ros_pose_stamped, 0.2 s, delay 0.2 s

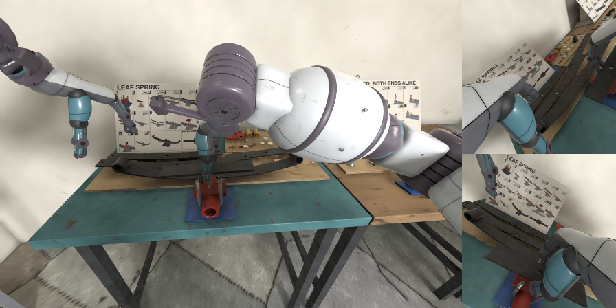R 652 29 136, 0 12 -99, 100 1 0, 39, tips 21 26 153, 29 85 154, 6 86 155. L 699 276 203, 0 0 -100, -91 41 0, 119, tips 21 14 152, 30 -130 154, 6 -130 154. Base. Head -4 31. Camera 268 -6 402, 85 -6 -52, -7 -100 0
right_pose: {position: {x: 0.6520, y: 0.0287, z: 0.1355}, orientation: {x: -0.703, y: -0.709, z: -0.043, w: 0.043}}
right_gripper: {position: 0.0385}
right_thumb: {thumb_x: 0.0211, thumb_y: 0.0264, thumb_z: 0.1529}
right_index: {index_x: 0.0293, index_y: 0.0851, index_z: 0.1544}
right_middle: {middle_x: 0.0059, middle_y: 0.0855, middle_z: 0.1546}
left_pose: {position: {x: 0.6986, y: 0.2757, z: 0.2033}, orientation: {x: -0.542, y: 0.841, z: 0.000, w: 0.000}}
left_gripper: {position: 0.1190}
left_thumb: {thumb_x: 0.0214, thumb_y: 0.0135, thumb_z: 0.1519}
left_index: {index_x: 0.0299, index_y: -0.1296, index_z: 0.1536}
left_middle: {middle_x: 0.0058, middle_y: -0.1301, middle_z: 0.1545}
base: {forward: 0.0000, left: 0.0000, turn_left: 0.000}
head: {pan: -0.070, tilt: 0.542}

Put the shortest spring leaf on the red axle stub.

right_pose: {position: {x: 0.6509, y: 0.0261, z: 0.1339}, orientation: {x: -0.702, y: -0.709, z: -0.053, w: 0.052}}
right_gripper: {position: 0.0238}
right_thumb: {thumb_x: 0.0244, thumb_y: 0.0568, thumb_z: 0.1449}
right_index: {index_x: 0.0290, index_y: 0.0661, index_z: 0.1489}
right_middle: {middle_x: 0.0063, middle_y: 0.0749, middle_z: 0.1512}
left_pose: {position: {x: 0.6981, y: 0.2757, z: 0.2036}, orientation: {x: -0.542, y: 0.841, z: 0.000, w: 0.000}}
